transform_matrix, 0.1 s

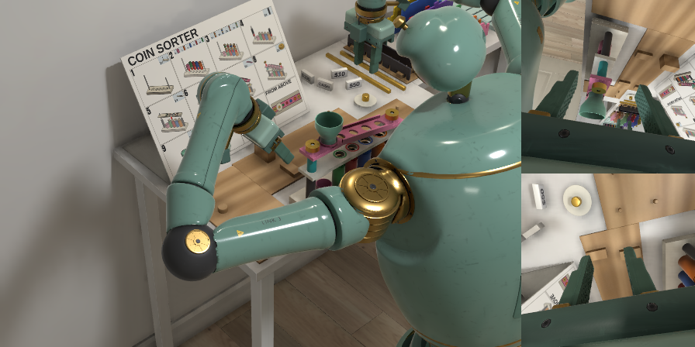R 530 -188 157, 0 0 -100, -100 0 0, 38. L 374 225 219, 2 -55 -83, 100 3 0, 70. Base. Camera -605 1068 1241, 59 -49 -64, -64 -77 0
right matrix: 0.002 -1.000 -0.002 0.530 -1.000 -0.002 -0.001 -0.188 0.001 0.002 -1.000 0.157; gripper: 0.038
left matrix: -0.022 1.000 0.018 0.374 0.832 0.028 -0.554 0.225 -0.555 0.003 -0.832 0.219; gripper: 0.070
base: 0.000 0.000 0.000

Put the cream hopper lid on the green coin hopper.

right matrix: 0.003 -1.000 -0.001 0.548 -1.000 -0.003 -0.002 -0.216 0.002 0.001 -1.000 0.140; gripper: 0.036
left matrix: -0.022 1.000 0.018 0.374 0.832 0.028 -0.554 0.225 -0.554 0.003 -0.832 0.219
